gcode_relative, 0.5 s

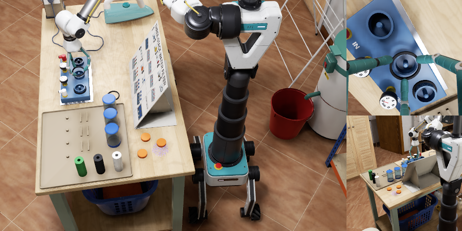R -148 -749 936, 0 0 -100, 82 57 0, 49, tips 0 -31 198, 27 16 199, -26 16 199. Base. Camera 1321 -378 2414, -62 4 -78, 5 100 1

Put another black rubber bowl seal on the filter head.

G91 G1 X1.3 Y-0.4 Z-8.6 A4.9 B-5.3 C-0.6 S34.0
